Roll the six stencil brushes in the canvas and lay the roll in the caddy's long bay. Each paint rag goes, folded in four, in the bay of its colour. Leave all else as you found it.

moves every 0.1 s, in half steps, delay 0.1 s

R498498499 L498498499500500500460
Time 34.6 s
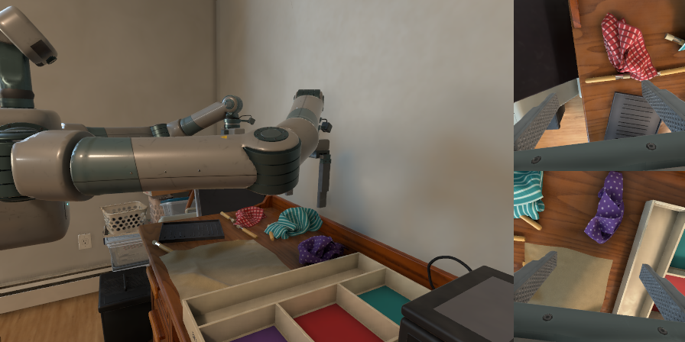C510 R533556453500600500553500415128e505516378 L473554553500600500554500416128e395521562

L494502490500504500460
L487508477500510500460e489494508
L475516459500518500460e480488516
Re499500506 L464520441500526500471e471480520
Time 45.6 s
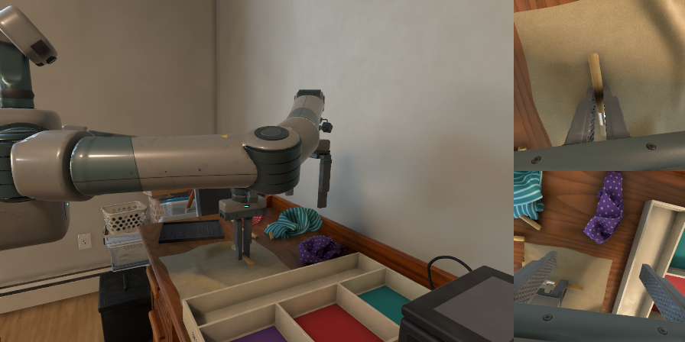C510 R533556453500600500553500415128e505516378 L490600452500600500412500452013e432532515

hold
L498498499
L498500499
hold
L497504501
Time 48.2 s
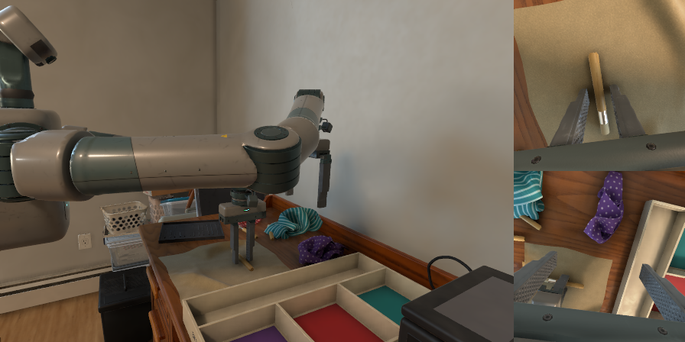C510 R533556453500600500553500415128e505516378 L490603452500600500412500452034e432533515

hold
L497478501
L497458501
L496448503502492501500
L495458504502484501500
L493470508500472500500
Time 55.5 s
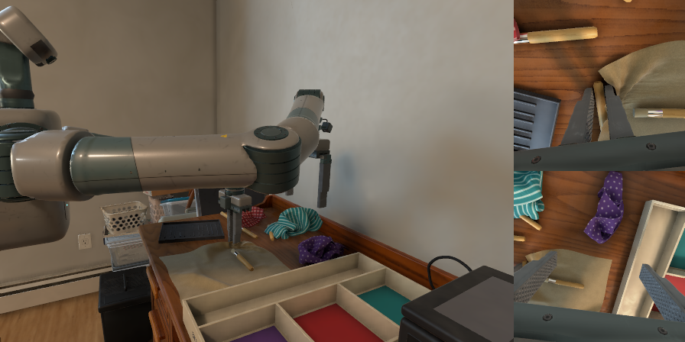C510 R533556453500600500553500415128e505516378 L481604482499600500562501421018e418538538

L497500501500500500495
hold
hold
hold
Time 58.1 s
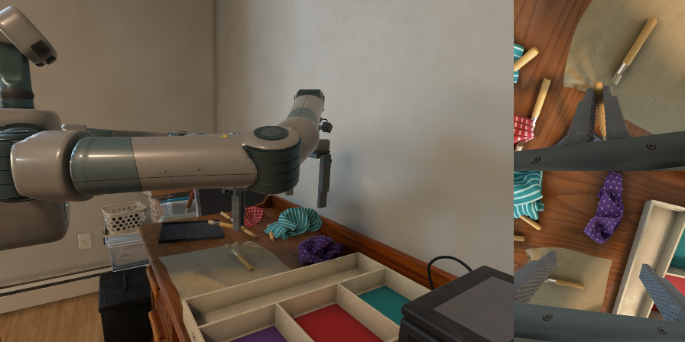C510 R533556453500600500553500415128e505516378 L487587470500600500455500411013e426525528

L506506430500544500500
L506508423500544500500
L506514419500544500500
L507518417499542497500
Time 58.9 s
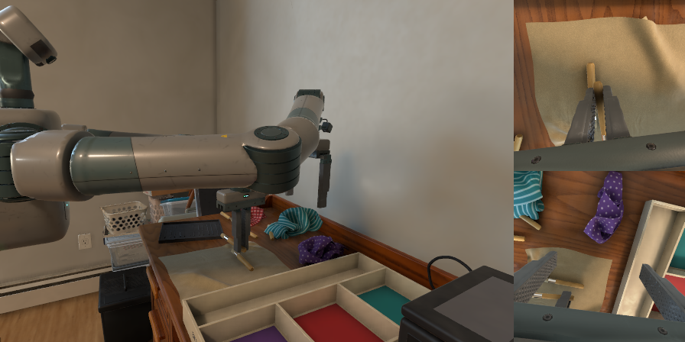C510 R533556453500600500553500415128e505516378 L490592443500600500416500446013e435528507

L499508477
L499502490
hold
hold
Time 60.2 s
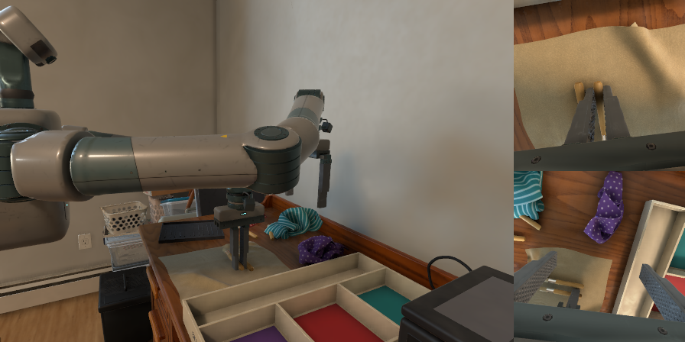C510 R533556453500600500553500415128e505516378 L489602440500600500412500452013e435533506

hold
L497498501
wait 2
L497498501500500500514
L497498501500500500507
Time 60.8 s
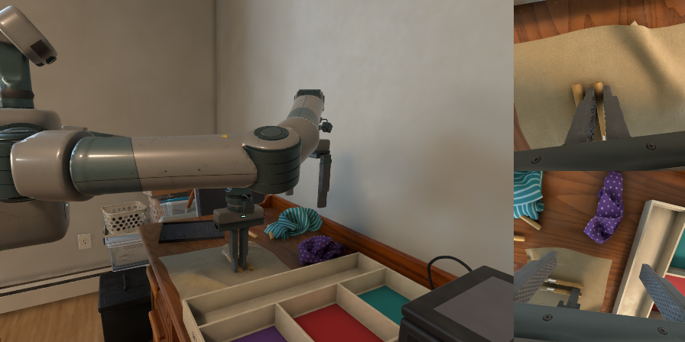C510 R533556453500600500553500415128e505516378 L488603439500600500412500452013e435533506

hold
hold
hold
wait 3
L499474497
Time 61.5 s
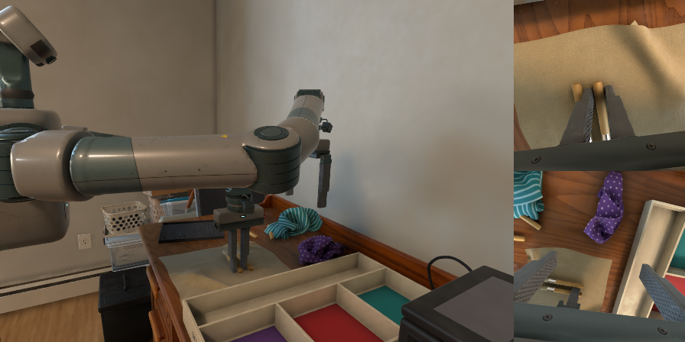C510 R533556453500600500553500415128e505516378 L488603439500600500412500452020e435533506

L499452493500498500500
L501442482500486500500
L503446470500474500500
L503454454500464500500
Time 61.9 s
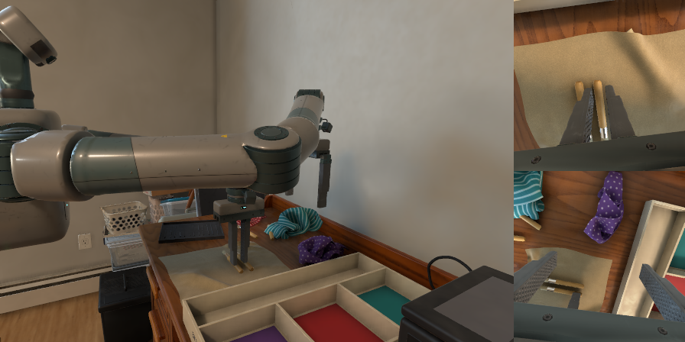C510 R533556453500600500553500415128e505516378 L489596437500600500415500448020e436530505

L501460439500462500500
L497468423500460500500
L499474415501460498500
L500482418501466498500
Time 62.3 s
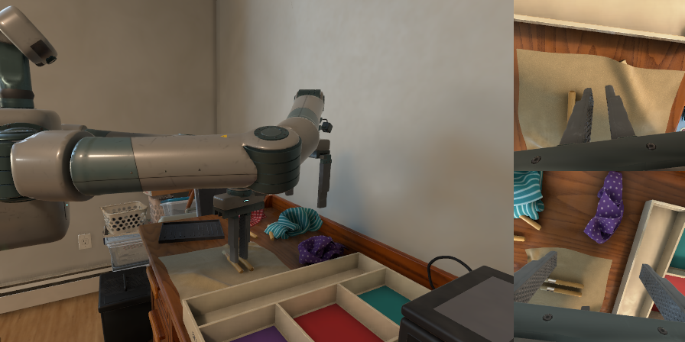C510 R533556453500600500553500415128e505516378 L489588424500600500432500426020e439526492

L501488432500474500500
L500494459
L498498483498494499500
hold
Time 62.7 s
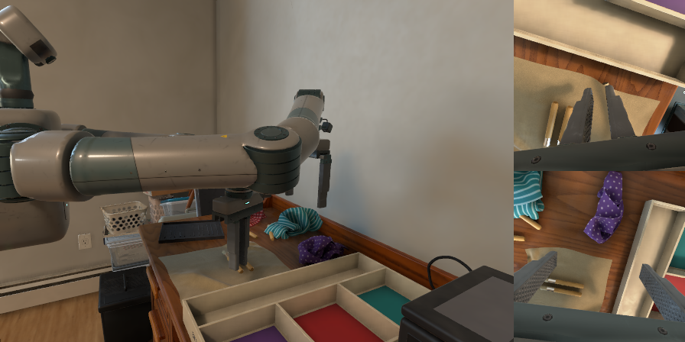C510 R533556453500600500553500415128e505516378 L490587414499600500442500419020e440525483

hold
hold
hold
L496500498499506497508
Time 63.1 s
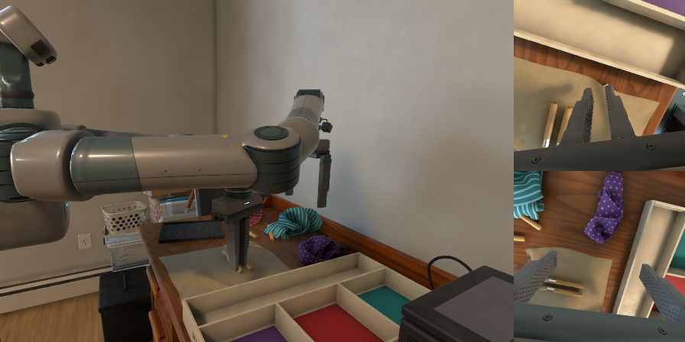C510 R533556453500600500553500415128e505516378 L490587414500600500442500419020e440525484

L496502495497514496500
L498506492496524495500e498504508
L499508490494532494500
L497510489492536493500
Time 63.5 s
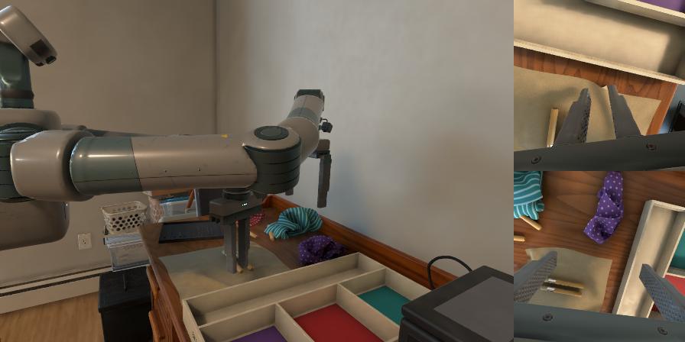C510 R533556453500600500553500415128e505516378 L490588413502600498434500425028e440526484

L497510489490534492500
L499508490492528493500
L499504490494522494500
L498502495497514496500
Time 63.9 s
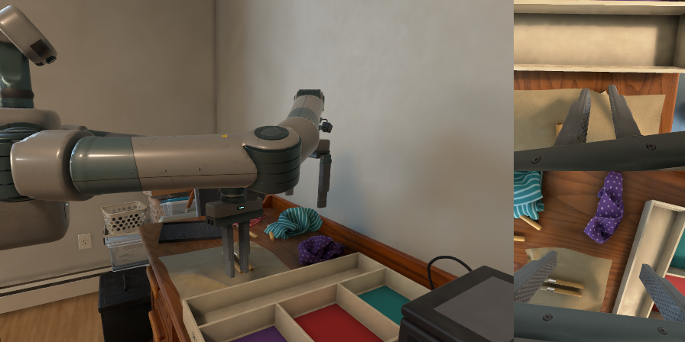C510 R533556453500600500553500415128e505516378 L490590411505600492419500442028e440528488

hold
hold
hold
L497508501
L498518499
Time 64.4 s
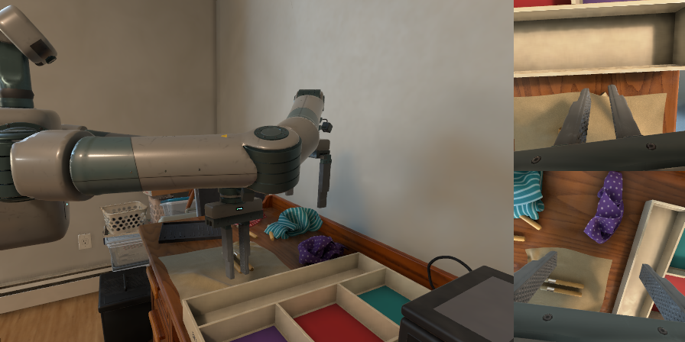C510 R533556453500600500553500415128e505516378 L490590411506599492417500444028e440528488

L500530500500502500500
L503538499
L501544498500504500500
L500542496
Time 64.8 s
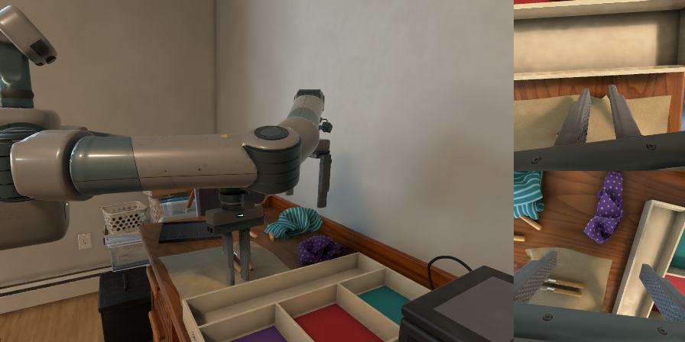C510 R533556453500600500553500415128e505516378 L490597411505599492417500445028e439533487

L499534497
L501526498501502498500
L500514500
hold
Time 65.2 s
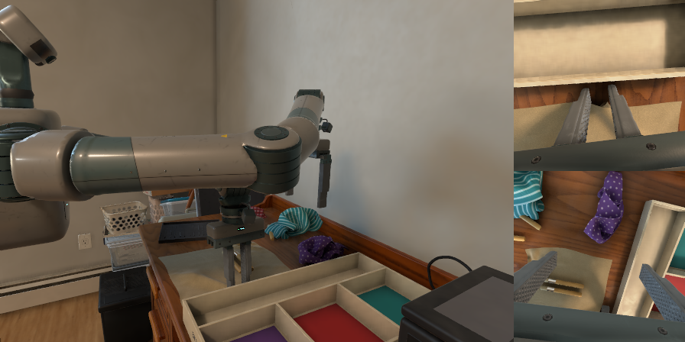C510 R533556453500600500553500415128e505516378 L491603410505600492416500446028e439536486

hold
hold
L495498504499492502500e502492501
L492498510501482503500e501494503
L488498514502472505500
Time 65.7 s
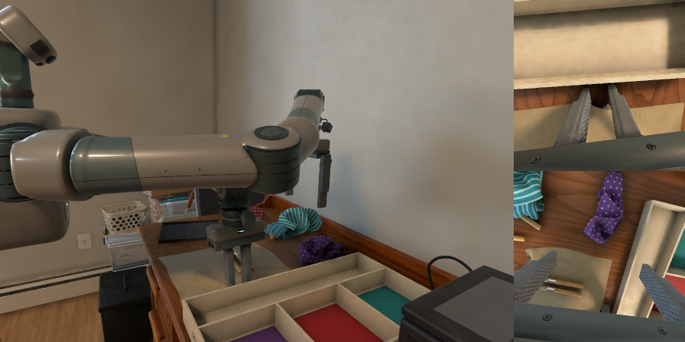C510 R533556453500600500553500415128e505516378 L491603410505600492416500445028e439536486

L485498515503466506500
L480498516505464507500
L478498515508464507500
L476498514506468506500
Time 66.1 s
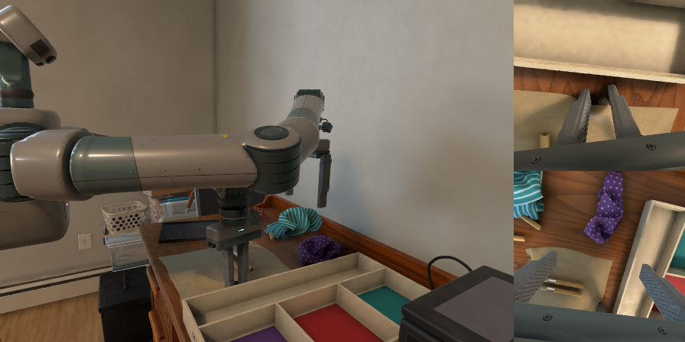C510 R533556453500600500553500415128e505515378 L489603413503600494429498430028e439535487

L476498514506474506500
L478498515504480505500
L478498515504486502500
L483498511502492501500
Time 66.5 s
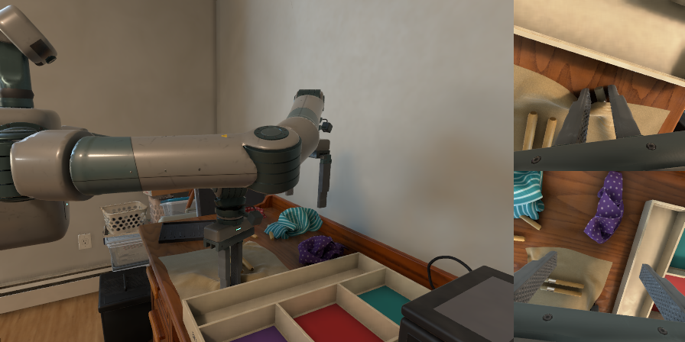C510 R533556453500600500553500415128e505516378 L484603416500600499444499417028e439535489

L486498508502496501500
hold
hold
L496498500
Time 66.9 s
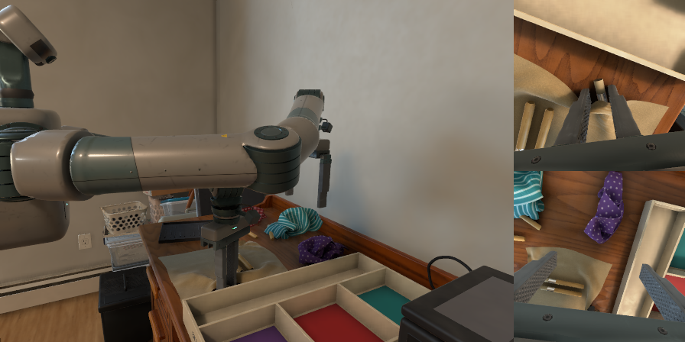C510 R533556453500600500553500415128e505516378 L483603417500600500446500416028e439536490

hold
hold
hold
L498500499500498500492
L501502498
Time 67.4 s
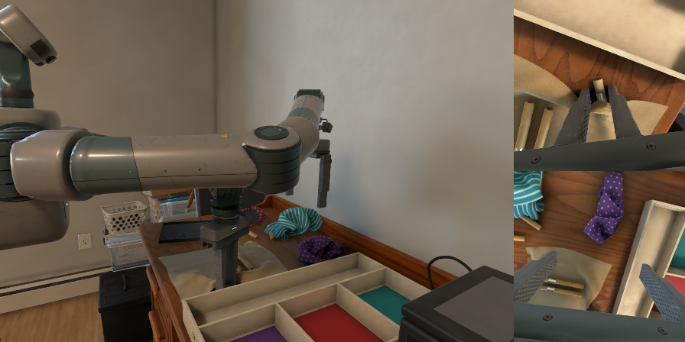C510 R533556453500600500553500415128e505515378 L482603417499600500446500416020e439536490

L501502498500498500492
hold
L497500501501500498495
hold
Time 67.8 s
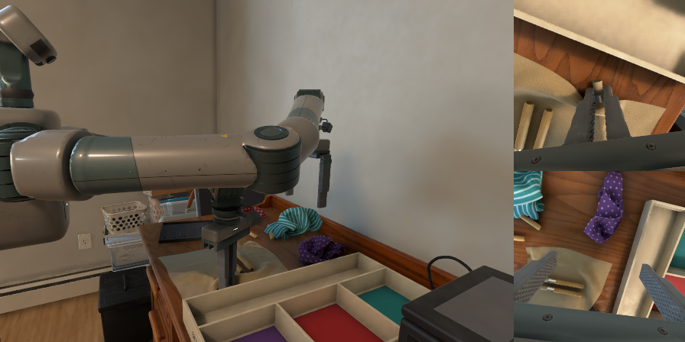C510 R533556453500600500553500415128e505515378 L483604416499600500447500415013e439536489

L497498501500500500495
hold
hold
hold
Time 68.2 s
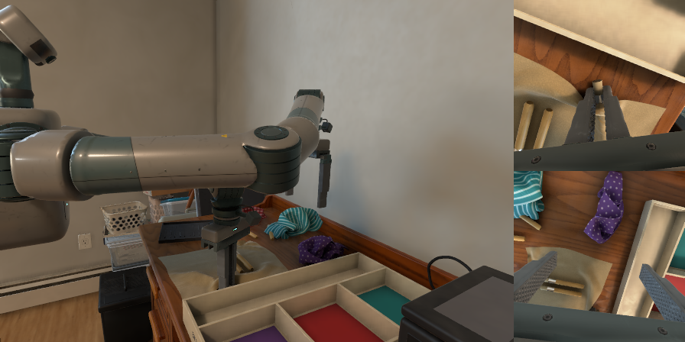C510 R533556453500600500553500415128e505516378 L483604417499600500447500415012e439536489

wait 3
L506498494499502497500
L516496488
L525494484498502495500
L527490483496500491500
L520484488491500484500
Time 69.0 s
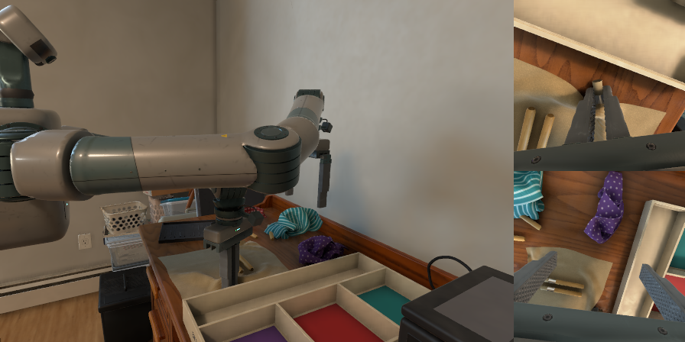C510 R533556453500600500553500415128e505515378 L485603415501600500446500416012e439535487

L511476492485500478500
L504468500481502472500e490500563
L500464500480502471500e488500568
L497460501480500471500e486500567
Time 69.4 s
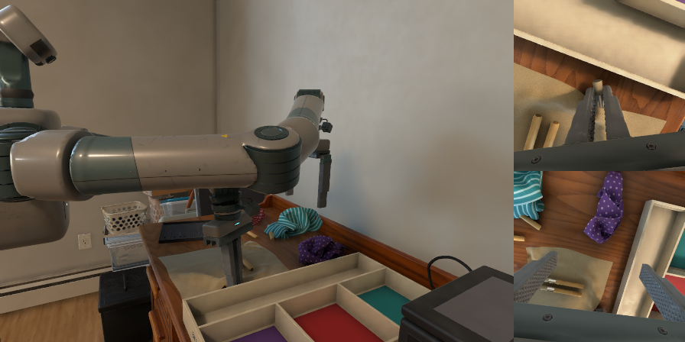C510 R533556453500600500553500415128e505515378 L489599413516598491446501416012e438535496

L496460500480500473500
L498460499481500472500
L501464498481500472500
L502466496481500472500
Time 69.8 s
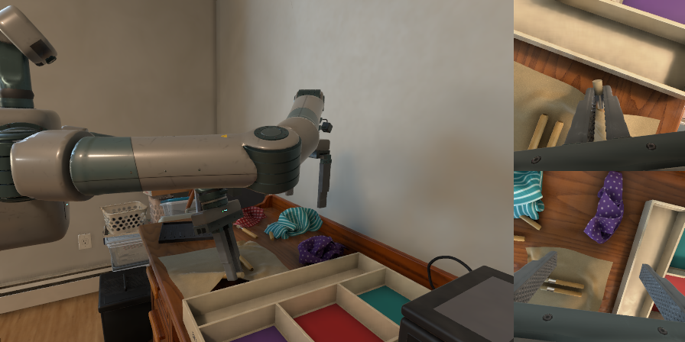C510 R533556453500600500553500415128e505516378 L489592413534592479446501416012e435536507

L504468497481500472500
L505468496480500471500
L507470495481500472500
L514470487484502475500
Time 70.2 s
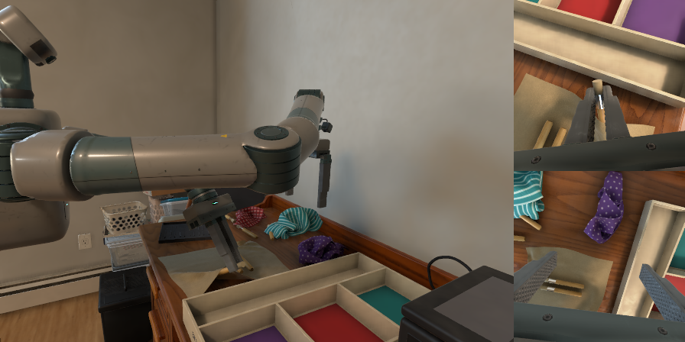C510 R533556453500600500553500415128e505516378 L490586412549581468446500416012e431541514

L523468483487502482500
L534468475491500488500
L540466472495500493500
L532462479
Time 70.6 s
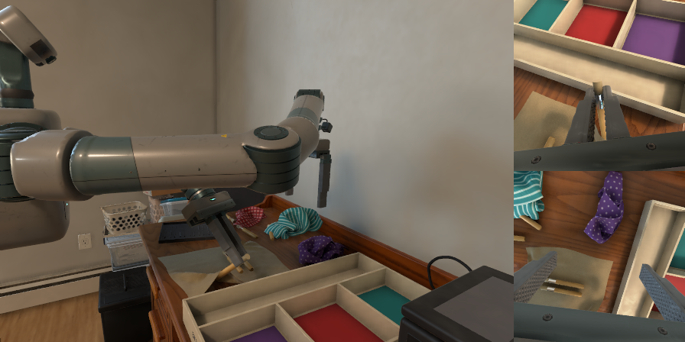C510 R533556453500600500553500415128e505516378 L494581409557573463445500416012e430543515

L519456490502500501500
L505454498504500505500e513452489
L501454503505500507500
L498462504505500507500
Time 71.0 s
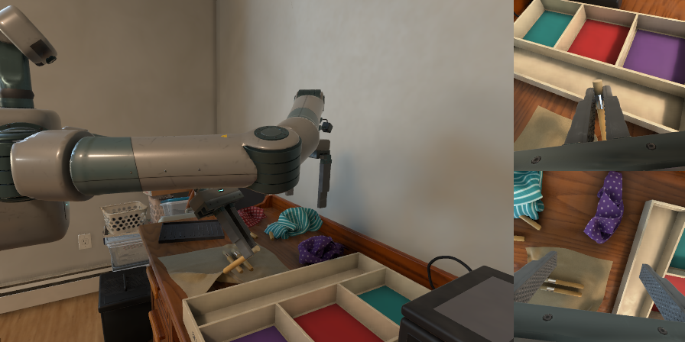C510 R533556453500600500553500415128e505516378 L499574407557573463445500416012e433537511

L497472501503500506500
L497484501
hold
L497496501
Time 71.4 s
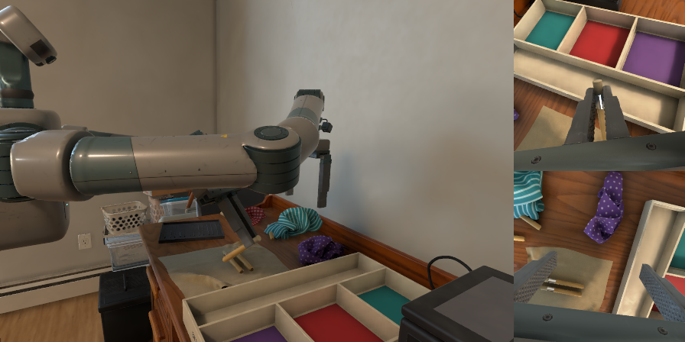C510 R533556453500600500553500415128e505516378 L499569407554577465445500416012e434531509

hold
hold
L493498508505502503500
L489498517510506508500
L483502527514512512500
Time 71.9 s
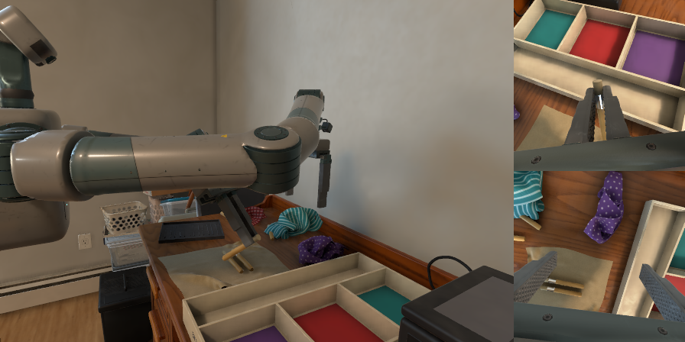C510 R533556453500600500553500415128e505516378 L498569408552578466444501417012e435529510

L478506536518516517500
L473512545522518521500
L471516548526520523500
L469520549528522524500
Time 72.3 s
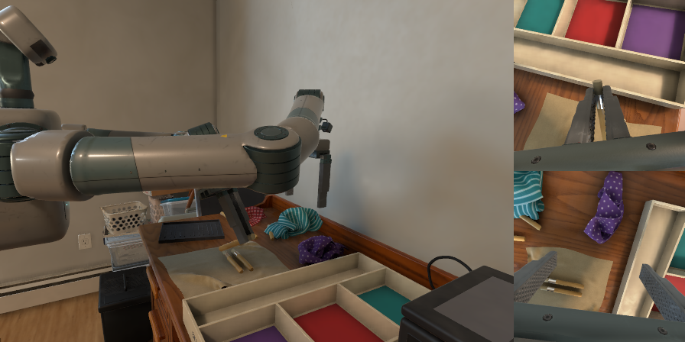C510 R533556453500600500553500415128e505516378 L495570414541587471436504423012e434525511

L469526549528524524500
L469530549528522524500
L469536549528522524500
L469550549528522524500
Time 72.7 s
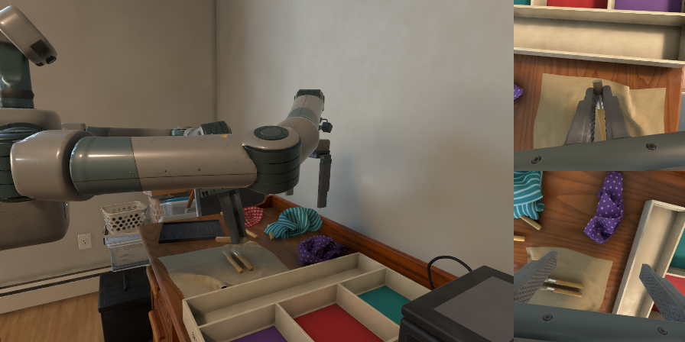C510 R533556453500600500553500415128e505516378 L490576423523596482425505434012e435521510

L470564547525524525500
L471578544521522523500e504524484
L476580539519518520500e503530486
L480570532515514515500e501530489
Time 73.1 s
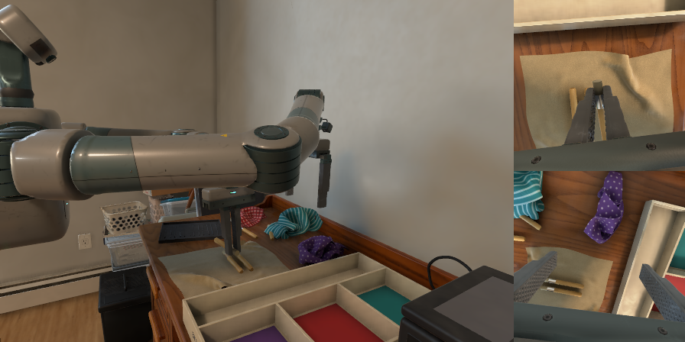C510 R533556453500600500553500415128e505515378 L485588431506600494416502446012e436522508

L482554524510510510500e502524492
L488530514506506506500
L493512505
hold
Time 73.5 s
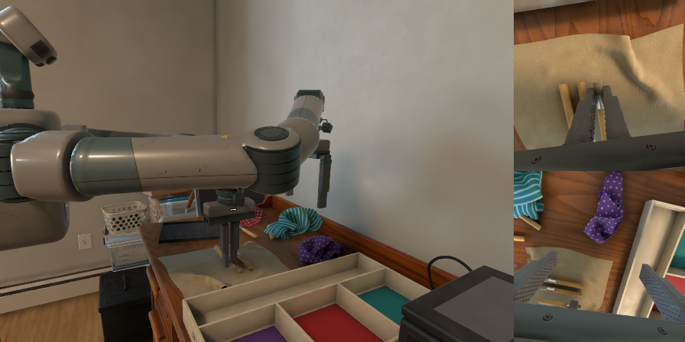C510 R533556453500600500553500415128e505516378 L482598436500600501413500451012e436526506

hold
hold
L497510501
L497520501
L497528501498500499500
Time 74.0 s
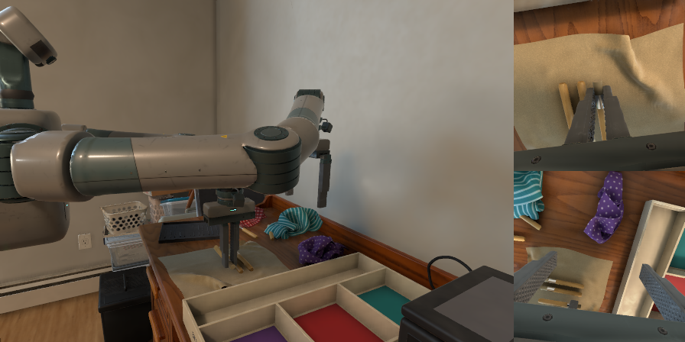C510 R533556453500600500553500415128e505516378 L482599436500600501413500451012e436527506

L498526499
L497516501
L497506501
hold
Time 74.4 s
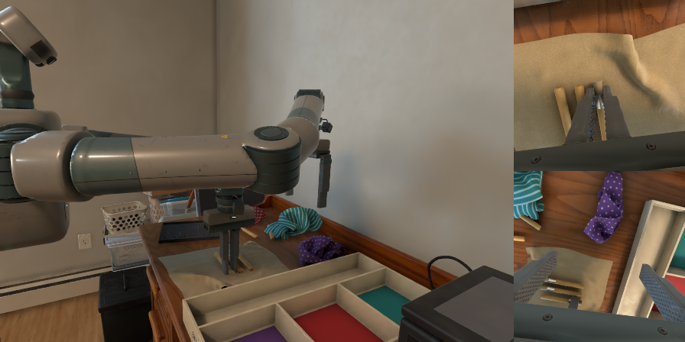C510 R533556453500600500553500415128e505516378 L482603435500600500413500451012e436530506

hold
L497498501500500500515
L497498501500500500507
hold
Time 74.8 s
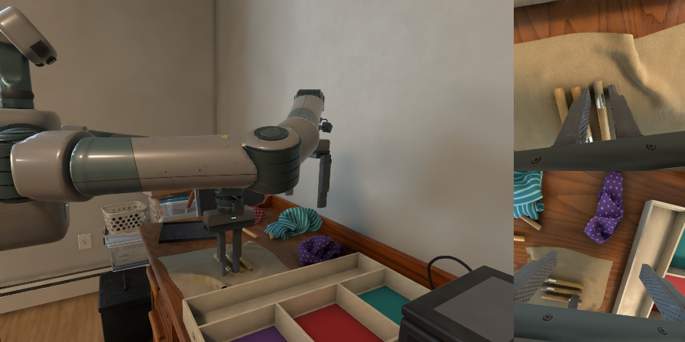C510 R533556453500600500553500415128e505516378 L482603436500600500413500451027e436530507

hold
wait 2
L496480498
L493462496
L487458486498502499500
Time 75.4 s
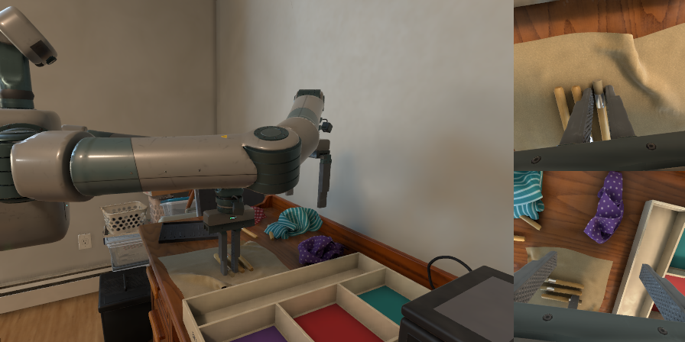C510 R533556453500600500553500415128e505516378 L482601435500600500413500451019e436528507

L479466472
L465480451496500498500
L452486433495500497500
L446492425493500496500
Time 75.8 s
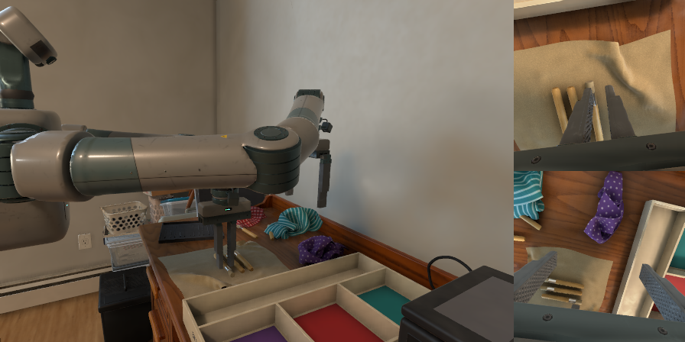C510 R533556453500600500553500415128e505516378 L479596431501600499412500452019e436527505

L445496426493500496500e508506468
L452508437495500497500e506510472
L463520455496500498500e503512481
L474532472e501524485
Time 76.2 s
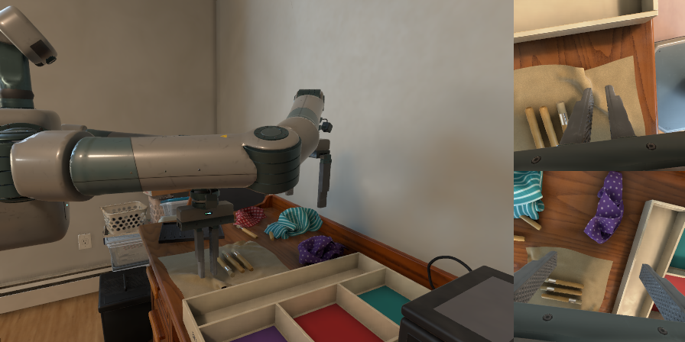C510 R533556453500600500553500415128e505516378 L470596417503600495412501452019e438527500

L483538486
L489528494
hold
L497502501
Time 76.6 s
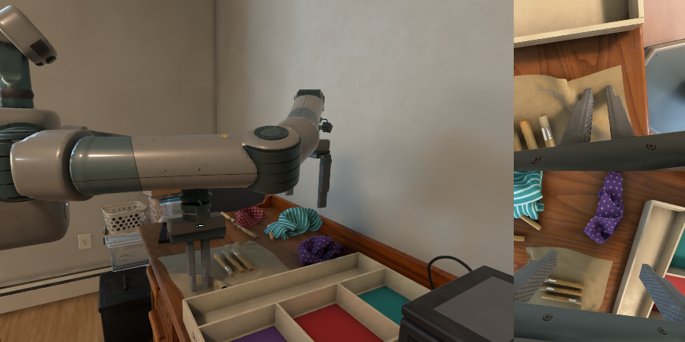C510 R533556453500600500553500415128e505516378 L466602413503600495412500452019e438532498

hold
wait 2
L497500501
L498502499
L498504499
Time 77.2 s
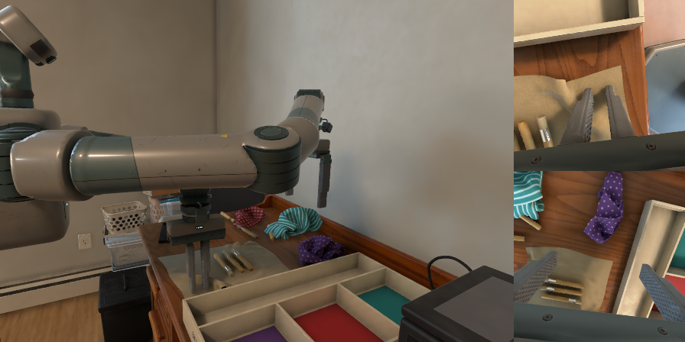C510 R533556453500600500553500415128e505516378 L466602414503600494412500452019e438532498

L498506499
L497508501
L496508500
L497498501
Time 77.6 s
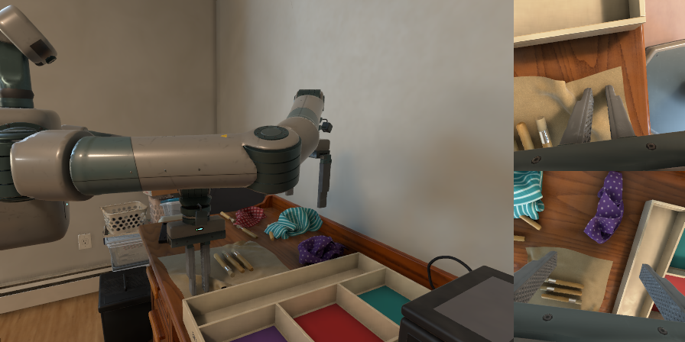C510 R533556453500600500553500415128e505516378 L466603413503600494412500452019e438532498

hold
hold
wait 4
L494500499
L493500496
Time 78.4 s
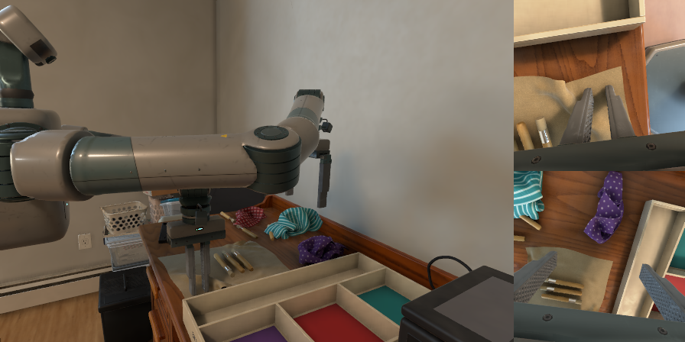C510 R533556453500600500553500415128e505516378 L466603413503600494412500452019e438532498

L489502494
L486502492498500499500
L484500491
L484500491
